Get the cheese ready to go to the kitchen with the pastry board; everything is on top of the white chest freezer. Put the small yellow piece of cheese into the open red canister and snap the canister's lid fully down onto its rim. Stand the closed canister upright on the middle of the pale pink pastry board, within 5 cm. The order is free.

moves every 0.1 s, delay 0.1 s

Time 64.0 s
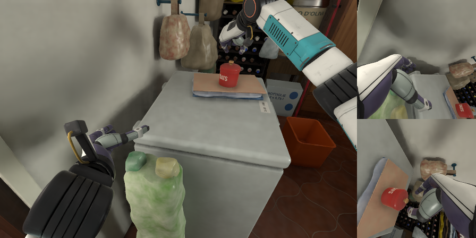C536 R549548421544575550420507559022t515519622i515576623m506536586r492531578l481532571e579541318 L464568327549516586584466458093t515510622i521397619m504395623r487394619l472399598e424609231

R497493487
R499495492
R499498496
hold
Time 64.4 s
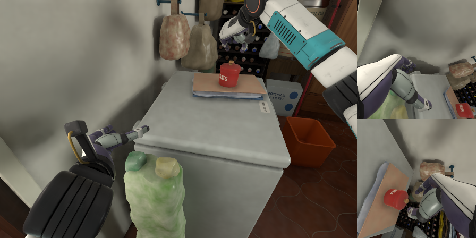C536 R548546417544575550420507559023t515519622i515576623m506536587r492531578l481532571e581541316 L464568327549517586584466458093t515510622i521397619m504395623r487394619l472399598e424609231

hold
hold
hold
hold
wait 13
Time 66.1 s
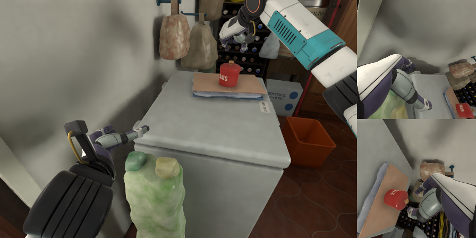C536 R548546417544575550420507559023t515519622i515576623m506536587r492531578l481532571e581541316 L464568327549516586584466458093t515510622i521397619m504395623r487394619l472399598e424609231

hold
hold
hold
L500499499
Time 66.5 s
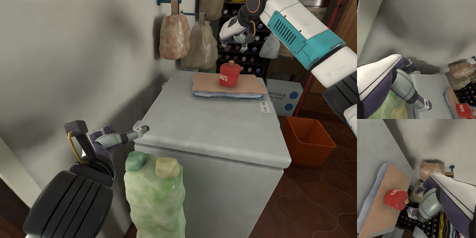C536 R548546417544575550420507559023t515519622i515576623m506536587r492531578l481532571e581541317 L464568327549516586584466458093t515510622i521397619m504395623r487394619l472399598e424609231

hold
hold
hold
hold
